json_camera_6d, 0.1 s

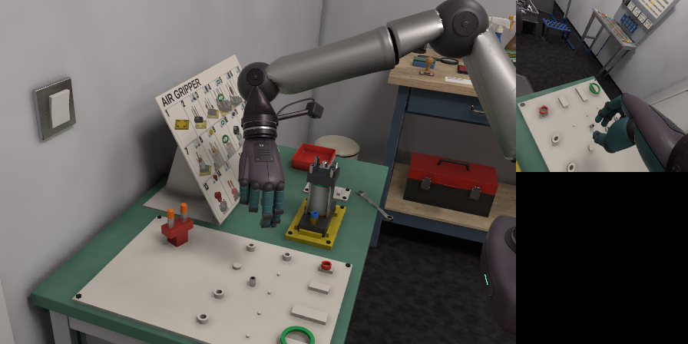R 17 78 873, -6 89 46, 12 47 -88, 14, tips 15 32 124, 23 61 126, 6 62 125, -10 40 66, -22 39 59. Base. Camera 588, 6 -89 -46
{"arm": {"position": [0.017, 0.078, 0.873], "rotation": [0.991, -0.003, 0.134, 0.120, 0.465, -0.877], "gripper": 0.014, "thumb": [0.015, 0.032, 0.124], "index": [0.023, 0.061, 0.126], "middle": [0.006, 0.062, 0.125], "ring": [-0.010, 0.040, 0.066], "little": [-0.022, 0.039, 0.059]}, "base": [0.000, 0.000, 0.000]}

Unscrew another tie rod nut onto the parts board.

{"arm": {"position": [0.046, 0.035, 0.896], "rotation": [0.897, 0.246, -0.367, -0.439, 0.388, -0.811], "gripper": 0.014, "thumb": [0.015, 0.032, 0.124], "index": [0.023, 0.061, 0.126], "middle": [0.006, 0.062, 0.125], "ring": [-0.010, 0.040, 0.066], "little": [-0.021, 0.039, 0.059]}, "base": [0.000, 0.000, 0.000]}
